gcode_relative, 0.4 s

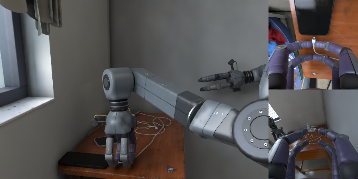R 564 -48 926, 62 76 -18, 72 -65 -27, 29, tips 22 -25 176, 22 24 176, -22 24 176, -22 -24 176. L 436 473 746, -11 0 -99, 69 -72 -8, 4, tips 22 12 156, 22 -11 156, -22 -8 155, -22 8 155. Camera -128 812 1132, 81 -55 -21, -56 -83 0

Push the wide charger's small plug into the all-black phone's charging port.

T1 G91 G1 X0.0 Y0.0 Z0.0 A0.0 B0.0 C0.0 S29.9
T2 G91 G1 X1.3 Y2.2 Z-1.1 A4.5 B4.5 C0.2 S0.0
